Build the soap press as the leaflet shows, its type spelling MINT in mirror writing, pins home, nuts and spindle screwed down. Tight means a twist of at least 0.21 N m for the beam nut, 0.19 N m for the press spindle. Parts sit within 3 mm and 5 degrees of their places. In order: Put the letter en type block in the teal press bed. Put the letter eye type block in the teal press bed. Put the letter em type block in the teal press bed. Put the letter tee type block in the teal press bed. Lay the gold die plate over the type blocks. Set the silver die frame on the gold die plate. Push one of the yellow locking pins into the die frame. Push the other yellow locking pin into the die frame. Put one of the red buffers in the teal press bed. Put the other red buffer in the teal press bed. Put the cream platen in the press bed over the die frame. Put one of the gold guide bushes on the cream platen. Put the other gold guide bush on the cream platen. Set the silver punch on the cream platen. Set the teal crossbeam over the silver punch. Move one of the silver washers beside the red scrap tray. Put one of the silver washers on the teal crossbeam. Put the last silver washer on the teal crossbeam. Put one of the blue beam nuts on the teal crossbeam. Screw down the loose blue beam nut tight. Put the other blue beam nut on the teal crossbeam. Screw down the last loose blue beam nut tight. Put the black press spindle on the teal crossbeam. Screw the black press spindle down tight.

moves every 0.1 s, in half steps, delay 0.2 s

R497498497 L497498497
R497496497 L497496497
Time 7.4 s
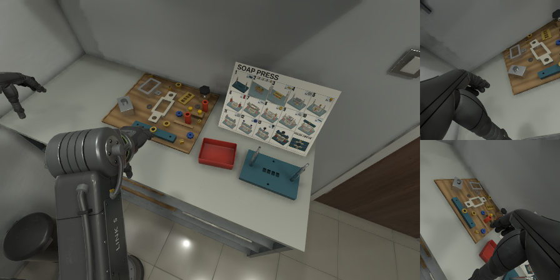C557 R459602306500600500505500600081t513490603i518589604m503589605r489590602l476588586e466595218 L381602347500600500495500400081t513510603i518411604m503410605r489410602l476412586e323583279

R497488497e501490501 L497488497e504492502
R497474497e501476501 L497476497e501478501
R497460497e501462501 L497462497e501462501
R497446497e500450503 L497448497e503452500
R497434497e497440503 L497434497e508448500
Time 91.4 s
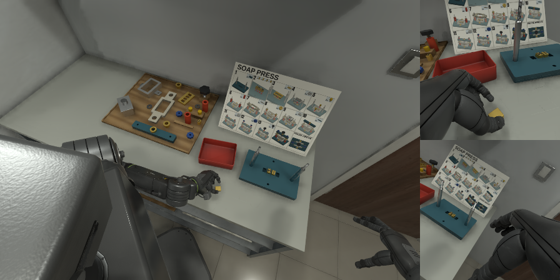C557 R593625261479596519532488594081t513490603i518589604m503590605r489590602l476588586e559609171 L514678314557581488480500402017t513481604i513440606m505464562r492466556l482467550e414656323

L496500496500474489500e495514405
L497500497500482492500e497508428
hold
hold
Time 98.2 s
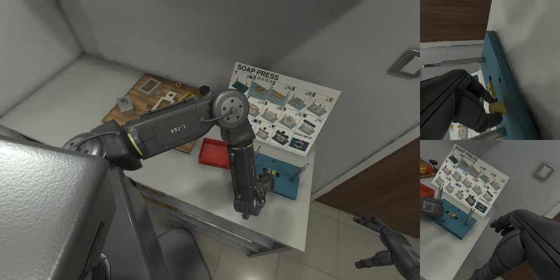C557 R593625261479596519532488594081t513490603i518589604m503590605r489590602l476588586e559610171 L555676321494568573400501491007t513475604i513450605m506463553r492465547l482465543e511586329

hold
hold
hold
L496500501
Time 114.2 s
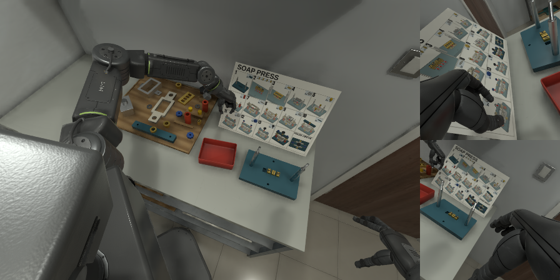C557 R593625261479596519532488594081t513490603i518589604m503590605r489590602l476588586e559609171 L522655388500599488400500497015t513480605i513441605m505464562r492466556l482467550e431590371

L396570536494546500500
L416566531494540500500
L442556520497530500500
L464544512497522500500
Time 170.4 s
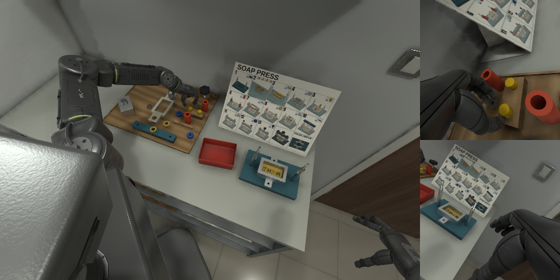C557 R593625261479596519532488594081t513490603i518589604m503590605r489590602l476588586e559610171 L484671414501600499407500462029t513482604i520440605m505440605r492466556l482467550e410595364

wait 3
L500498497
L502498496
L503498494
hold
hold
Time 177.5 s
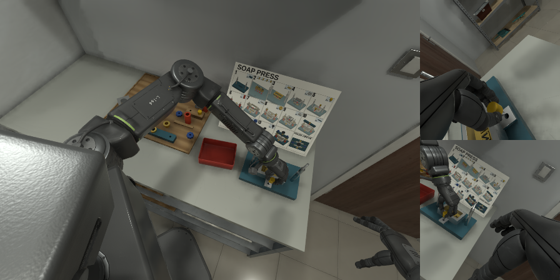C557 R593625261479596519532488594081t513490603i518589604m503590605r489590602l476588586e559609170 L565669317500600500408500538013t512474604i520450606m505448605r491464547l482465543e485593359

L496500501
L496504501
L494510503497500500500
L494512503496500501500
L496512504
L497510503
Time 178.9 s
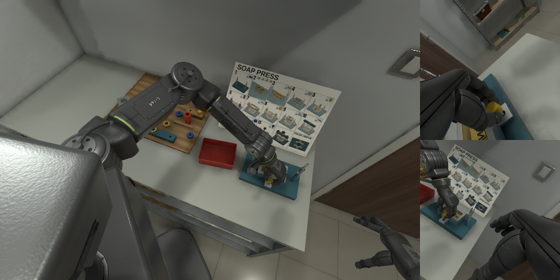C557 R593625261479596519532488594081t513490603i518589604m503590605r489590602l476588586e559609170 L565671318499600498408500538013t512474604i519450606m505448605r491464547l482465543e485595359

hold
hold
L497496497497500500500
L499492496496500501500
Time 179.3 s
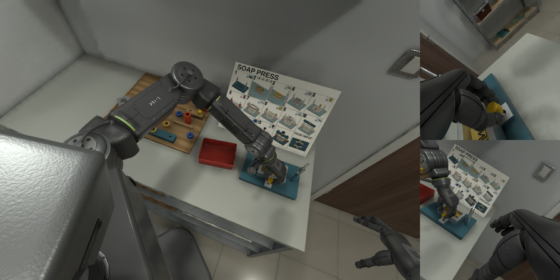C557 R593625261479596519532488594081t513490603i518589604m503590605r489590602l476588586e559609170 L565671318499600498408500538013t512474604i519450606m505448605r491464547l482465543e484594360

hold
hold
hold
hold
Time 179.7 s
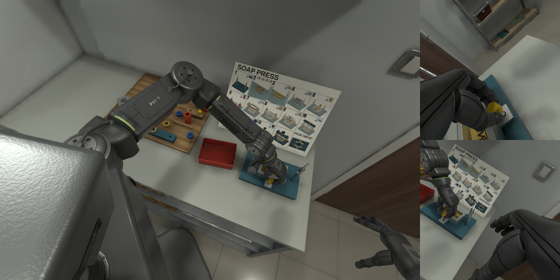C557 R593625261479596519532488594081t513490603i518589604m503590605r489590602l476588586e559609170 L565671317498600496408500538013t512474604i519450606m505448605r491464547l482465543e484594360

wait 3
L497500500503500500500
L497502500
L497504500
L497506500500500500500t503488497i499507497
L497506500
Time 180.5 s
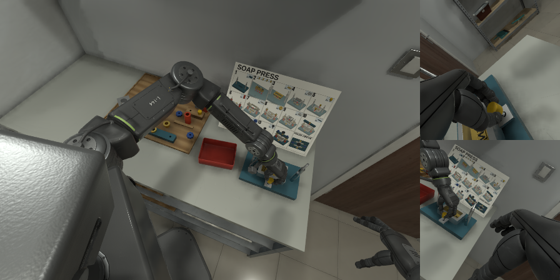C557 R593625261479596519532488594081t513490603i518589604m503590605r489590602l476588586e559609170 L565671317498600497408500538013t512474604i519450606m505448605r491464547l482465543e484594359

L497506500
L496504498t501491498i499506498m500502499
L496506498
L497506500
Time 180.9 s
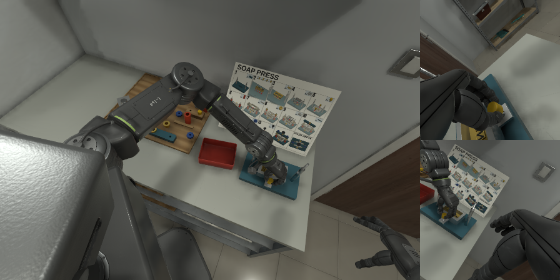C557 R593625261479596519532488594081t513490603i518589604m503590605r489590602l476588586e559609170 L565672317498600497408499538013t514474605i520450605m506449605r491464547l482465543e485595359

L497506500
L497506500
L497506500
L497506500
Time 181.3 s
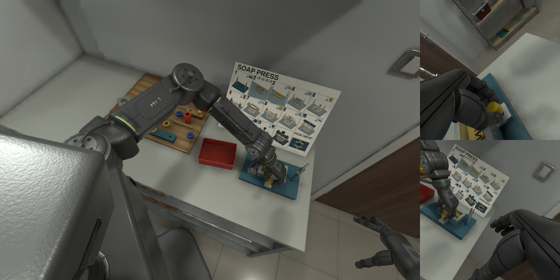C557 R593625261479596519532488594081t513490603i518589604m503590605r489590602l476588586e559609170 L565673317498600497408500538013t513475605i520450605m506448605r491464547l482465543e485595359

Lt501490497m500503499
L497498500t501488496i499507497m500504499
L497498500t501487496
hold
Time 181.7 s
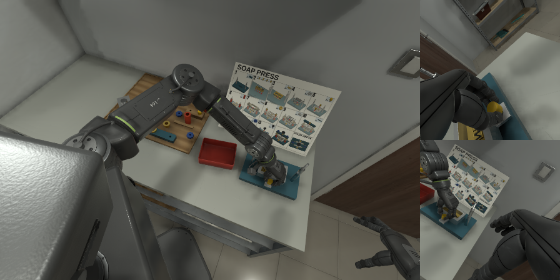C557 R593625261479596519532488594081t513490603i518589604m503590605r489590602l476588586e559609170 L565673317498600497408500538013t513475605i520450605m506448605r491464547l482465543e485596359

Lm499505499
hold
hold
Li498508498m500505498
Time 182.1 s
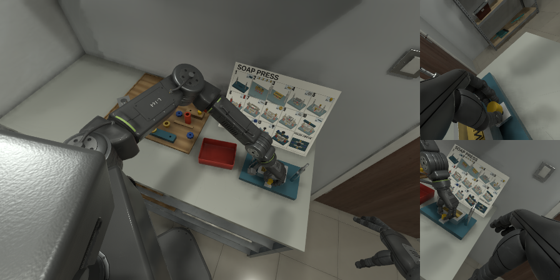C557 R593625261479596519532488594081t513490603i518589604m503590605r489590602l476588586e559609170 L565673317498600497408500538013t513474604i520450605m505448605r491464547l482465543e485596359

L496504498t501487496
L496508498
L496512498
L497516500
L497516500
L497516500
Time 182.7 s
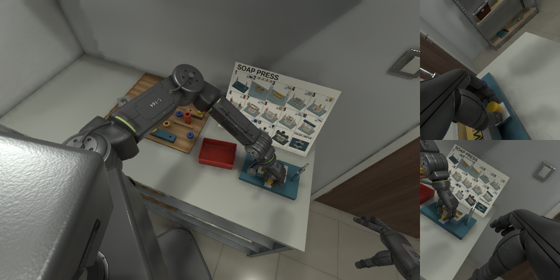C557 R593625261479596519532488594081t513490603i518589604m503590605r489590602l476588586e559609170 L565674317498600497408500538012t513474604i520450606m505448605r491464547l482465543e485596359

L497516500
L499518501
L499522501
L497524503
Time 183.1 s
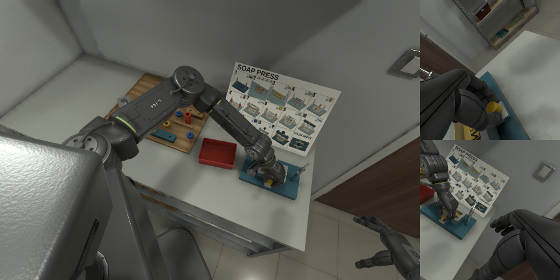C557 R593625261479596519532488594081t513490603i518589604m503590605r489590602l476588586e559609170 L565675317499600497408500538012t513474604i520450606m505448605r491464547l482465543e485597359

L497516500
L497508500
L497502500
L497498500
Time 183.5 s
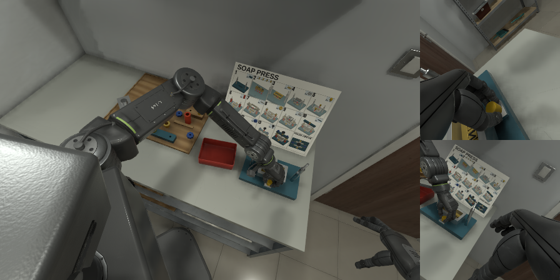C557 R593625261479596519532488594081t513490603i518589604m503590605r489590602l476588586e559609170 L565677317499600497408500538012t513474604i520451605m505449605r491464547l482465543e486598358

L497494500
L497492500
L497492500
Lt501490497i499505498m500503499
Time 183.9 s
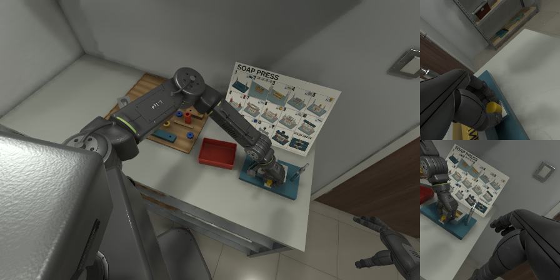C557 R593625261479596519532488594081t513490603i518589604m503590605r489590602l476588586e559609171 L565677317498600497408499538012t513475604i520451605m505448605r491464547l482465543e486598358

Lt501489497i499506498
Lt501488496m500504498
Lt501486496i499507497m500505498
Li498508497
Lt501489497i499506498
L497492500t500496499i499502499m500502499
Lt500501500i500499500m500499500
L496490498t500501500i500499500
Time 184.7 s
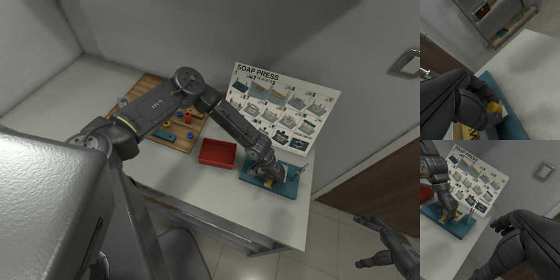C557 R593625261479596519532488594081t513490603i518589604m503590605r489590602l476588586e559609170 L565676317498600497408499538013t513474605i520450605m505448605r491464547l482465543e485598359

L496492498t500501500i500498500m500498500
L496490498t500502500i500498500m500497500
L496486498t500505500i500494500m500495500r500500501l500500501
L496478498t500505500i500492500m500494500r500501503
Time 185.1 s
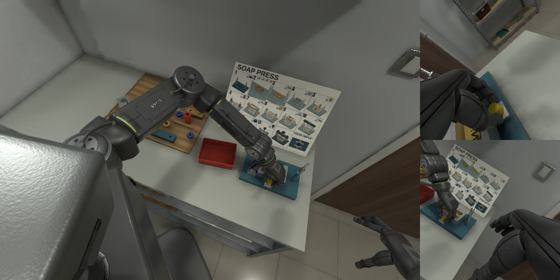C557 R593625261479596519532488594081t513490603i518589604m503590605r489590602l476588586e559609170 L565675317498600497408500538016t513476605i520448606m505446605r491464547l482465543e485597359

L496472498l500502504
L499476499r500502505l500501503
L499484499r500500503l501502503
Lr500500503l501501503
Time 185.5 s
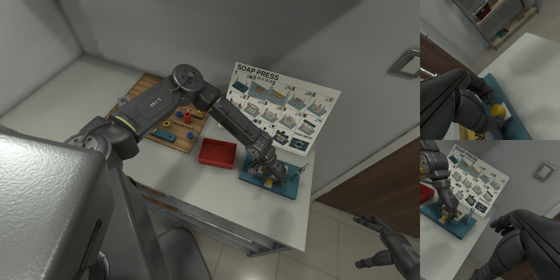C557 R593625261479596519532488594081t513490603i518589604m503590605r489590602l476588586e559609170 L565672317498600497408500538028t512481605i520441606m505440605r491465549l481466545e484596359

hold
Lr500500502
Ll500500501
L494498500r500500501
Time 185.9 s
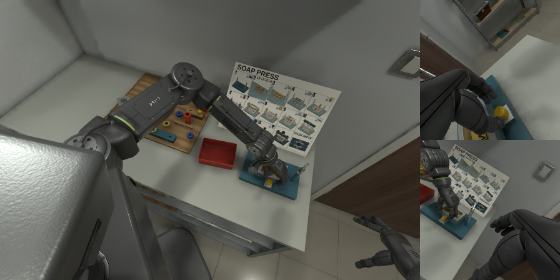C557 R593625261479596519532488594081t513490603i518589604m503590605r489590602l476588586e559609170 L565671317498600497408499538029t512482605i520440606m505440605r491465554l482468549e484595359

L480492500
L460484502500502500500r500501501e474484516
L428480508500504500500e448478530
L399480516500506500500
L376480527500508500500
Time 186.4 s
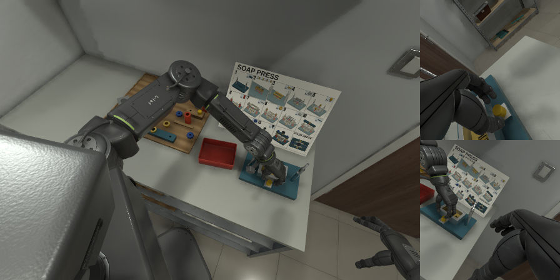C557 R593625261479596519532488594081t513490603i518589604m503590605r489590602l476588586e559609170 L562669317498600497408500539029t512482605i520440606m505440605r491466555l482468550e483594361

L368478538500510500500
L371474556500512500500
L381472575500512500500
L396468594501514501500
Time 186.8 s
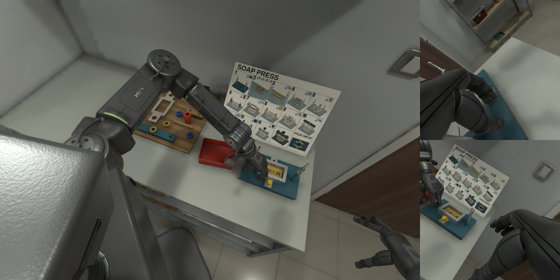C557 R593625261479596519532488594081t513490603i518589604m503590605r489590602l476588586e559609170 L544666322499600498409500543030t512482605i520440606m505440605r491466555l482468550e468591368

L408466607501514501500
L419468615501516501500
L429470620500516500500e402504496
L436474624500518500500e424504493
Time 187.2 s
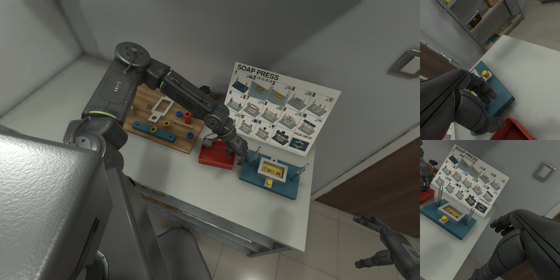C557 R593625261479596519532488594081t513490603i518589604m503590605r489590602l476588586e559609170 L529661337499600499413500549030t512482605i520440606m505440605r491466555l482468550e447589372

L443478629500518500500e442504494
L447484633500520500500e462506495
L447488636500520500500e477504497
L446496637500520500500
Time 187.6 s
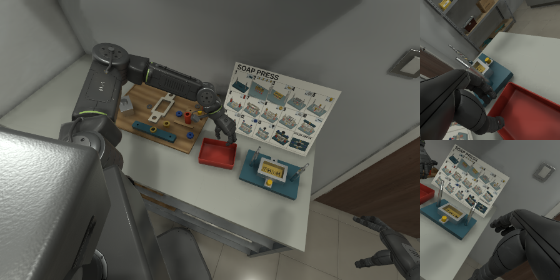C557 R593625261479596519532488594081t513490603i518589604m503590605r489590602l476588586e559609170 L519658356499600499417500556030t512482605i520440606m505440605r491466555l482468550e433590371

L446504637501520499500
L444516633501522499500
L442528627501524499500
L439538622501524499500
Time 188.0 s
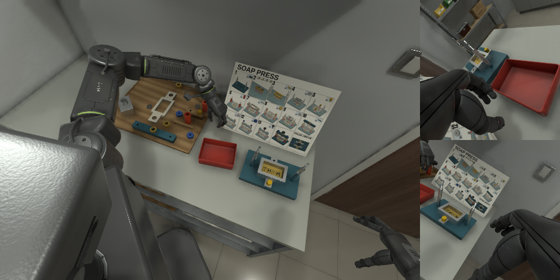C557 R593625261479596519532488594081t513490603i518589604m503590605r489590602l476588586e559609170 L511658378499600499424500565030t512482605i520440606m505440605r491466555l482468550e430591371

L438546615501522499500
L444548601503520500500e571526505
L450546584503518500500
L463538563503514500500
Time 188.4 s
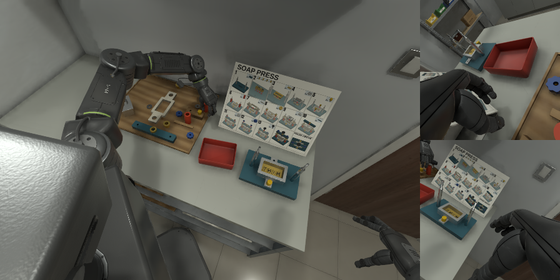C557 R593625261479596519532488594081t513490603i518589604m503590605r489590602l476588586e559609170 L503663397500600499432501574030t512482605i520440606m505440605r491466555l482468550e435594372

L474530542503510500500
L485520522
L493510510503504500500
hold
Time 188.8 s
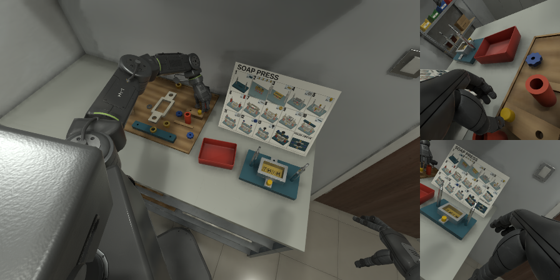C557 R593625261479596519532488594081t513490603i518589604m503590605r489590602l476588586e559609170 L497670407500600499438501578030t512482605i520440606m505440605r491466555l482468550e445598371

hold
hold
hold
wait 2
L500498494
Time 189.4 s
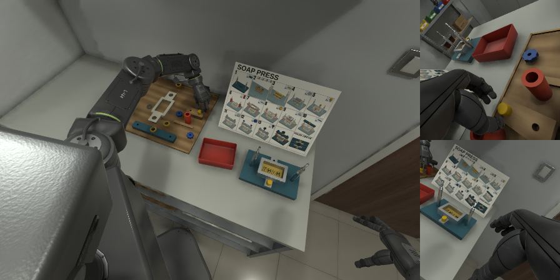C557 R593625261479596519532488594081t513490603i518589604m503590605r489590602l476588586e559609170 L497671408500600500439500579030t512482605i520440606m505440605r491466555l482468550e447600371

hold
hold
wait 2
L493510493
L489520491
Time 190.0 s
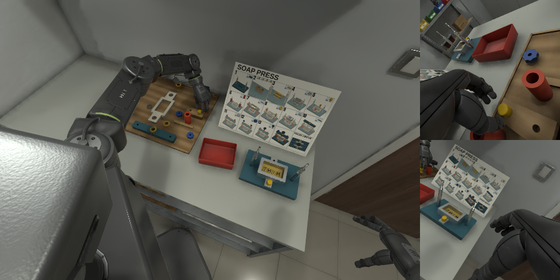C557 R593625261479596519532488594081t513490603i518589604m503590605r489590602l476588586e559609170 L497671408500600500439500579030t512482605i520440606m505440605r491466555l482468550e447600371

L489530491
L492530494t500496500i500504500m500503500
L497522497t500494500i500506500m500505500
L499514499t500494500i500506500m500505500
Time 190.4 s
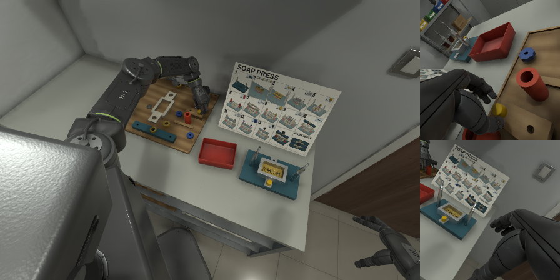C557 R593625261479596519532488594081t513490603i518589604m503590605r489590602l476588586e559609170 L496674407500600500439500579029t512482605i520440606m505440605r491466555l482468550e446601371

Lt500495500i500506500m500505500
Lt500495500i500506500m500505500
Lt500495500i500506500m500505500
Lt500500499i500501500
